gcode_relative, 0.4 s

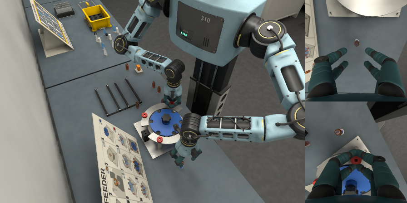R 196 -28 942, 0 0 -100, -59 81 0, 0, tips 19 -4 131, 19 4 130, -19 5 129, -19 -5 129. L 391 209 964, 0 0 -100, -95 31 0, 40, tips 19 28 131, 19 -29 131, -19 -28 131, -19 28 131. Base. Camera 742 396 1753, -46 -47 -76, -70 71 -2

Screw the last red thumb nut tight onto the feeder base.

T1 G91 G1 X0.0 Y0.3 Z-0.3 A0.0 B-0.2 C-0.3 S0.0
T1 M100 (thumb) -0.2 -3.1 1.0
T1 M100 (index) 0.0 4.1 1.9
T1 M100 (middle) 0.0 4.0 2.2
T1 M100 (ring) 0.0 -4.4 2.0
T2 G91 G1 X0.0 Y0.0 Z0.0 A0.0 B0.0 C0.0 S40.3
